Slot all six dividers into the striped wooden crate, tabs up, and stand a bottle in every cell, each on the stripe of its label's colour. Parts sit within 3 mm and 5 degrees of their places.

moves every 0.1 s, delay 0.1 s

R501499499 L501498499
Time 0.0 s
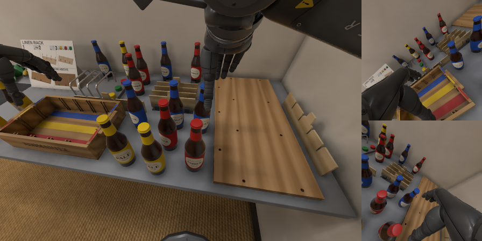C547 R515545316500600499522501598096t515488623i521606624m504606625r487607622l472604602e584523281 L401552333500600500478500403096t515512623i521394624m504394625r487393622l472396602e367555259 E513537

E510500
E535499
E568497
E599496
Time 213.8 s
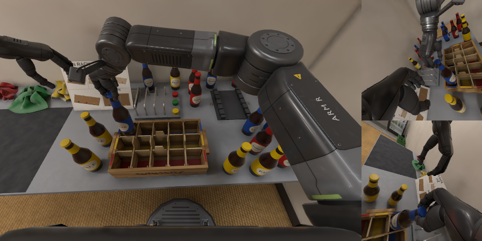C553 R442582338499600503413498550019t515531624i522564625m505565625r488559622l472561609e542538314 L407569342507600505418509443040t515481625i521426625m504426626r487425622l472424610e367548257 E500552

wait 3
R502498500
R502498502
R502498503
R502498502
Rt502515495
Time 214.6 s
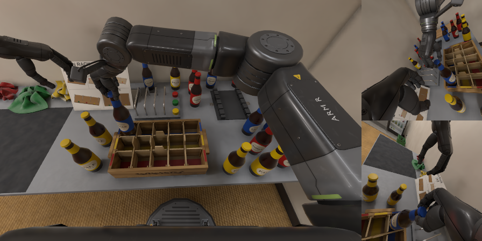C553 R442582339499600503413498550019t515531624i522564625m505565625r488559622l472561609e542539314 L407569342507600505418509443040t515481625i521426625m504426626r487425622l472424610e367548257 E500552

hold
hold
hold
hold
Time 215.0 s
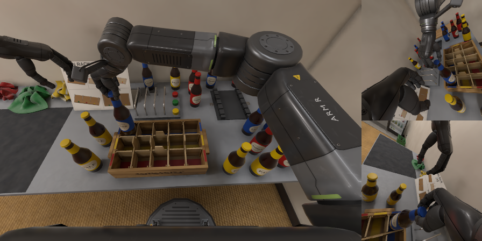C553 R442583340499600503413498550019t516531624i522564625m505565625r488559622l472561609e542539314 L407569342507600505418509443040t515481625i521426625m504426626r487425622l472424610e367548257 E500552

hold
hold
hold
R501498498
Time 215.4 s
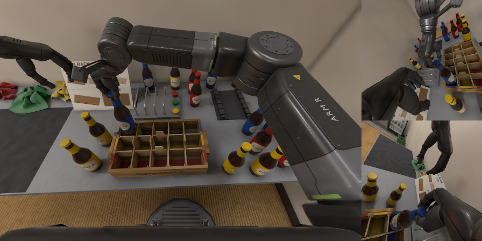C553 R442583340499600503413498550019t516531624i522564625m505565625r488559622l472561609e542539314 L407569342507600505418509443040t515481625i521426625m504426626r487425622l472424610e367548257 E500552

R501499498
R501501499
R501501499
R501502499
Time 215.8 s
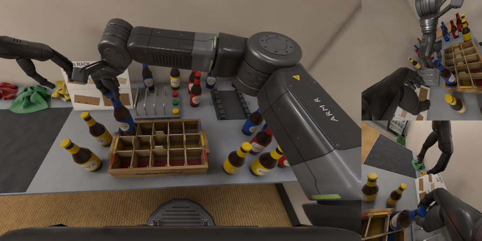C553 R442583340499600503413498550019t516531624i522564625m505565625r488559622l472561609e542539314 L407569342507600505418509443040t515481625i521426625m504426626r487425622l472424610e367548257 E500552

R501502498
R501502498
R501501499
R501501499t502516495m500493497
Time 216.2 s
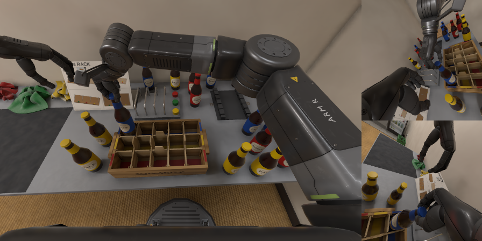C553 R442585340499600503413498550019t516531624i522564625m505565625r488559622l472561609e542540314 L407569342507600505418509443040t515481625i521426625m504426626r487425622l472424610e367548257 E500552

hold
hold
hold
hold
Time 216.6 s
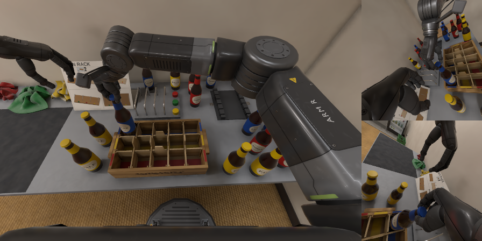C553 R442586340499600503413498550019t516531624i522564625m504565625r488559622l472561609e542541314 L407569342507600505418509443040t515481625i521426625m504426626r487425622l472424610e367548257 E500552

hold
hold
hold
hold
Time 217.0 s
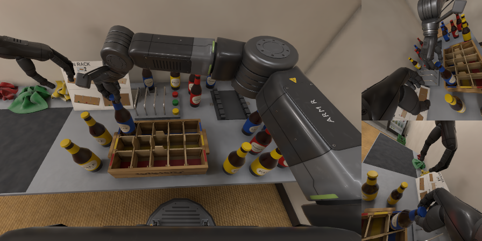C553 R442586340499600503413498550019t516531624i522564625m504565625r488559622l472561609e542541314 L407569342507600505418509443040t515481625i521426625m504426626r487425622l472424610e367548257 E500552

R502500499
R502503499
R502507499
R502509498t500516495
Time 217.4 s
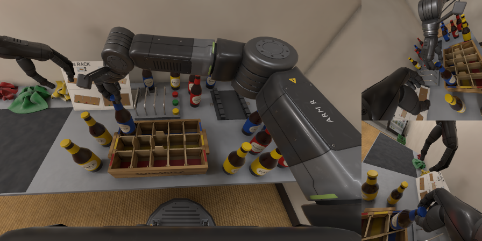C553 R442587340499600503413498550019t516531624i522564625m504565625r488559622l472561609e542542314 L407569342507600505418509443040t515481625i521426625m504426626r487425622l472424610e367548257 E500552

R501511498
R501511498500500500500
R501511499
R502510499
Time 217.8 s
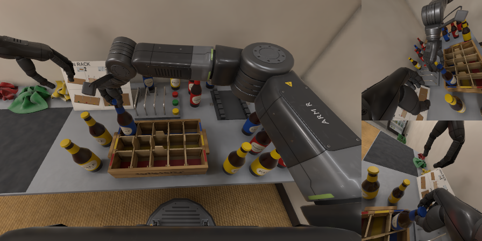C553 R442593340499600503413498550018t516531624i522564625m504565625r488559622l472561609e542544314 L407569342507600505418509443040t515481625i521426625m504426626r487425622l472424610e367548257 E500552

R502510499
R502509499e498503500
R502507499
R502504499
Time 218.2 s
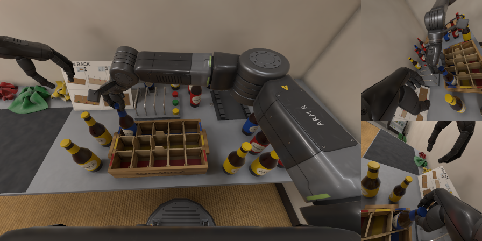C553 R442598340499600503413498550019t516531624i522564625m504565625r488559622l472561609e542547315 L407569342507600505418509443040t515481625i521426625m504426626r487425622l472424610e367548257 E500552

hold
R501499499
hold
hold
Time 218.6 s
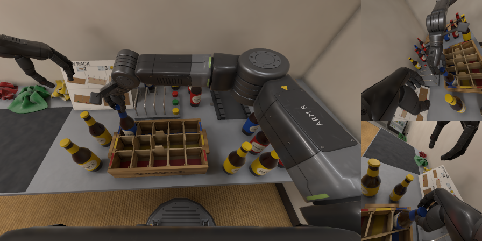C553 R442599340499600503413498550018t516531624i522564625m504565625r488559622l472561609e543547315 L407568341507600505418509443040t515481625i521426625m504426626r487425622l472424610e367548257 E500552

hold
hold
hold
hold
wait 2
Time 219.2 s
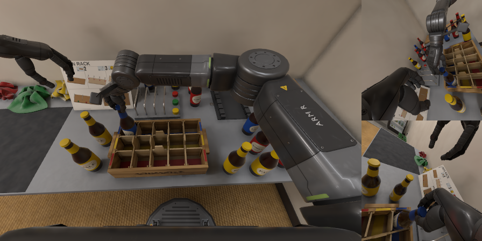C553 R442599340499600503413498550018t516531624i522564625m504565625r488559622l472561609e542547315 L407568341507600505418509443040t515481625i521426625m504426626r487425622l472424610e367548257 E500552

R501497498
R500497498
R499498498
hold
R500500498
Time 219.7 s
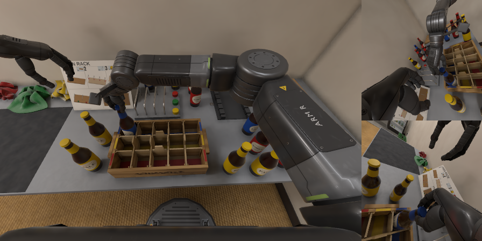C553 R442600340499600503413498550018t516531624i522564625m504565625r488559622l472561609e542547314 L407568341507600505418509443040t515481625i521426625m504426626r487425622l472424610e367548257 E500552

R501500498
R502501497
R502502496
R502502496
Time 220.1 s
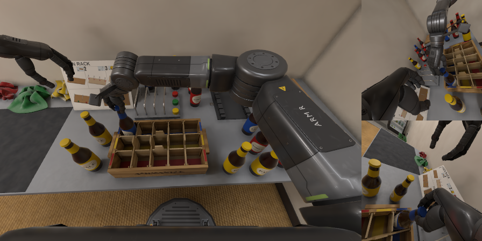C553 R442600339499600503413498550018t516531624i522564625m504565625r488559622l472561609e542548315 L407568342507600505418509443040t515481625i521426625m504426626r487425622l472424610e367548257 E500552

R502501496e499506500
hold
hold
hold
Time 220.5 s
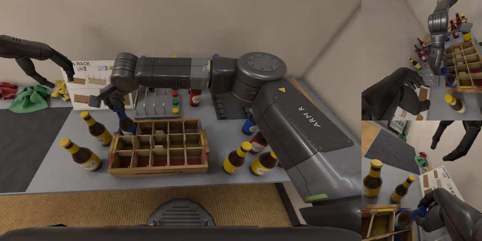C553 R442600339499600503413498550018t516531624i522564625m504565625r488559622l472561609e542549315 L407569342507600505418509443040t515481625i521426625m504426626r487425622l472424610e367548257 E500552

Rt501517495m500493497
hold
R502503499t500509498i499495499m500496499
Rt500499500i500499500m501500500
Ri500501500m501501500r500501500l500501500
Rt500498500i500502500m500502500r500502500l500502500
Rt500498500i500502500m500502500r500503500l500503500
Rt500498500i500503500m500503500r500504500l500504500
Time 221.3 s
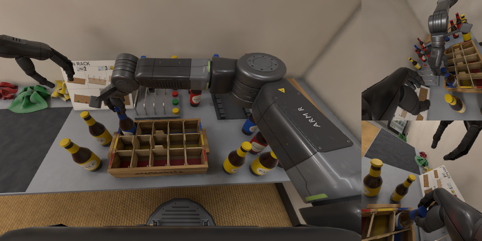C553 R442601339499600503413498550022t515529624i522566626m504566625r488560622l472562609e542549315 L407568342507600505418509443040t515481625i521426625m504426626r487425622l472424610e367548257 E500552

Rt500491500i500509500m500509500r500509500l500509500
Rt500491500i500509500r500513500l500511500
Ri500506500m500505501r500512500l501511500
Rl501507500
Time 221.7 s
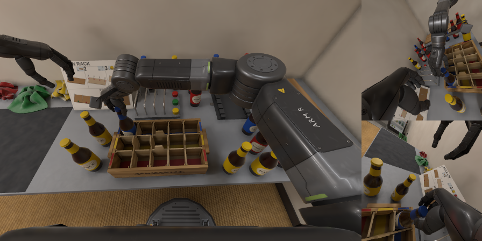C553 R442601338499600503413498550037t515522624i522574626m504574625r487569622l472571610e542549315 L407568342507600505418509443040t515481625i521426625m504426626r487425622l472424610e367548257 E500552

hold
hold
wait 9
R501493499
R501488499
